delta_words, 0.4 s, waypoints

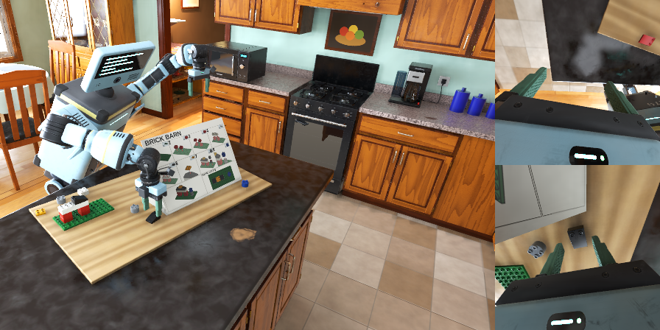R -300 774 1062, 0 100 0, 85 0 -53, 54. L -222 538 1823, 0 100 0, -62 0 -78, 110. Base. Camera 831, 3 47 88, 100 -7 0

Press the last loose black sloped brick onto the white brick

R right 3 down 25 away 1 tipaway 0 L right 0 B500500500
